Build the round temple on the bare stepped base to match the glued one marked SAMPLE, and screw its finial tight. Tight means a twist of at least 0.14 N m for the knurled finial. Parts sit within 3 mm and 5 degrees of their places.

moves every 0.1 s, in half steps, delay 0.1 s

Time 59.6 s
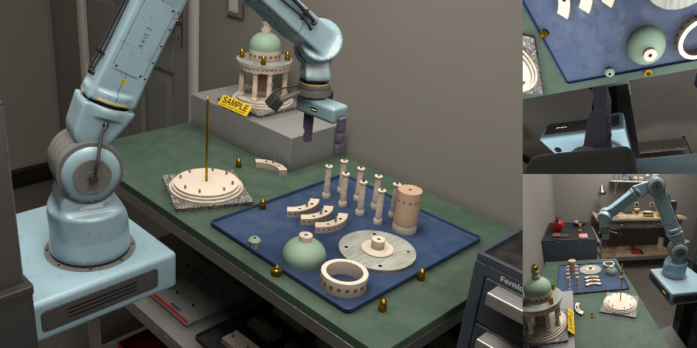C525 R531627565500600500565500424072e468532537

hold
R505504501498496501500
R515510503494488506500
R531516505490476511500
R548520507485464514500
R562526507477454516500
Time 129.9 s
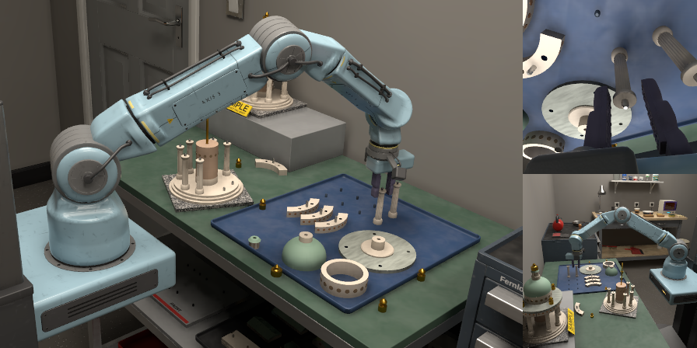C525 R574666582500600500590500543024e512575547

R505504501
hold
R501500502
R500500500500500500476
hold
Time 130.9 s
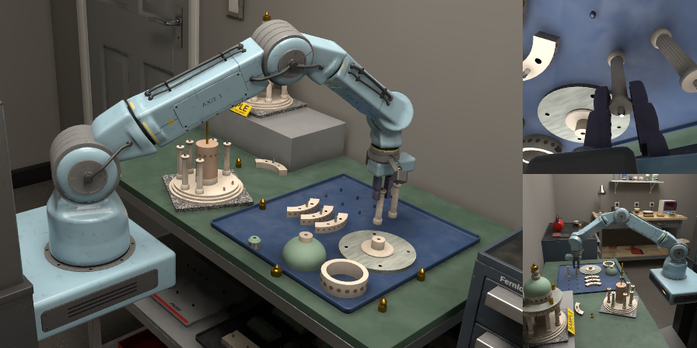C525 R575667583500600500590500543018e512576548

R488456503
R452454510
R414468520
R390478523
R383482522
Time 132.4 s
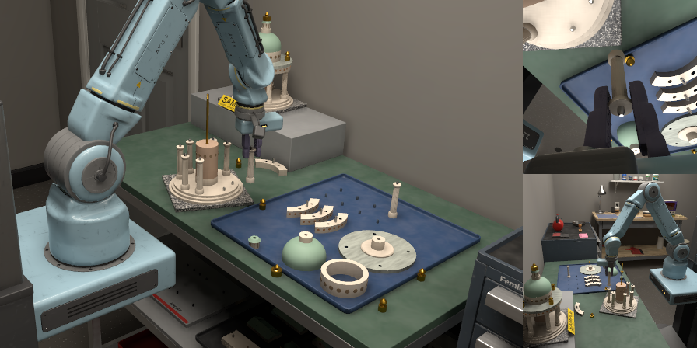C525 R494652602500600500590500543009e468538557

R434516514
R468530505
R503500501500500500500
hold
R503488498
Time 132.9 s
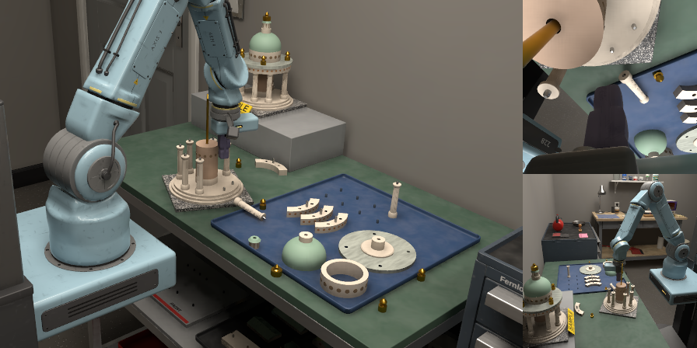C525 R486653604500600500590500543000e465538559

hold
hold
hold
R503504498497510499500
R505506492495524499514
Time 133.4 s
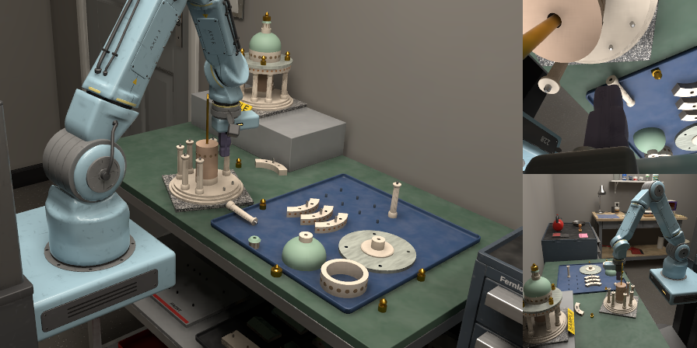C525 R487653604500600499591500540000e464538559

R508510486491540496507
R511514480488556495508
R511518480485564497500
R511520480484570500505
R512520477483570503500
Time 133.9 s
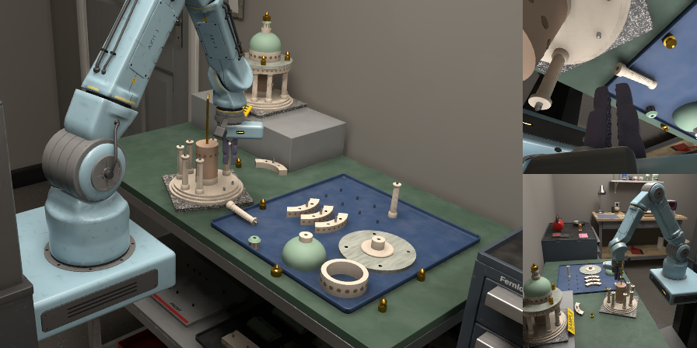C525 R489658598497599486598500482009e463540566

R513520474481572504504
R513518478482570506500
R511518480484572509503
R511518480487572510500
R510516478488572512503
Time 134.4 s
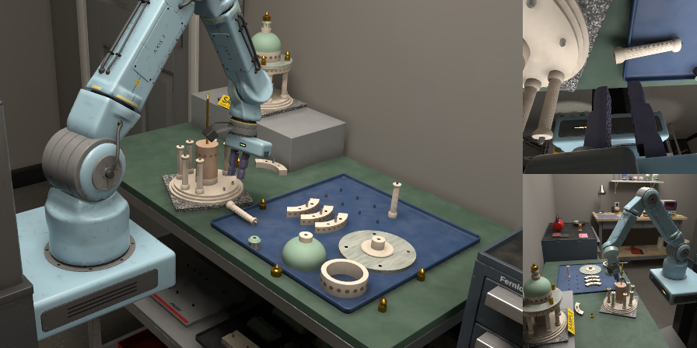C525 R492662593480596480570500429016e469546570

R509514481490570515500
R510514482491572517500
R513516483493572516503
R513518483496570516506
R513520483498570517500
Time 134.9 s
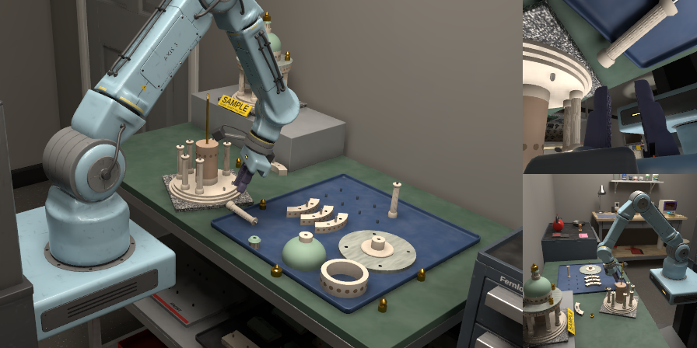C525 R495667588456590495510500401025e480552568

R515518486501570518500
R513518487505572516500
R514518489506572515505
R513516490506566515500
R511514491507556512500
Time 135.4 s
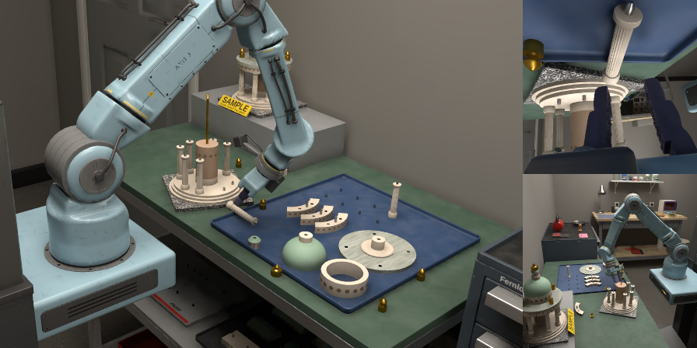C525 R499671585452582530447500415030e492555558

R508510493507542508500
R506506494505526504500
R503502498502512503500
R501500497501504502504
R500500500
